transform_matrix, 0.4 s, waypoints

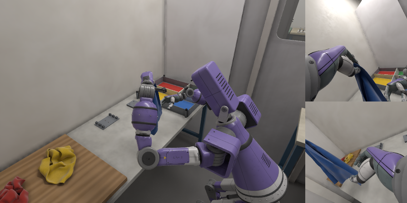R 527 -57 1044, -19 94 -27, 98 20 1, 38, tips 15 21 124, 21 74 126, 4 75 125, -13 75 122. L 528 83 1289, 35 -66 -67, -55 43 -72, 0, tips 17 -42 123, 21 -55 125, 4 -47 126, -13 -47 122. Base. Camera -76 853 1760, 52 -67 -52, -80 -60 -2
right matrix: -0.060 0.980 -0.187 0.527 0.265 0.197 0.944 -0.057 0.962 0.007 -0.272 1.044; gripper: 0.038; thumb: 0.015 0.021 0.124; index: 0.021 0.074 0.126; middle: 0.004 0.075 0.125; ring: -0.013 0.075 0.122
left matrix: -0.760 -0.547 0.351 0.528 -0.616 0.433 -0.658 0.083 0.208 -0.716 -0.666 1.289; gripper: 0.000; thumb: 0.017 -0.042 0.123; index: 0.021 -0.055 0.125; middle: 0.004 -0.047 0.126; ring: -0.013 -0.047 0.122
base: 0.000 0.000 0.000

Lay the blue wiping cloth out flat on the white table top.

right matrix: -0.056 0.980 -0.189 0.527 0.265 0.197 0.944 -0.054 0.963 0.003 -0.271 1.045; gripper: 0.040; thumb: 0.015 0.019 0.124; middle: 0.004 0.075 0.124
left thumb: 0.017 -0.055 0.118; index: 0.020 -0.047 0.122; middle: 0.004 -0.041 0.123; ring: -0.013 -0.049 0.122
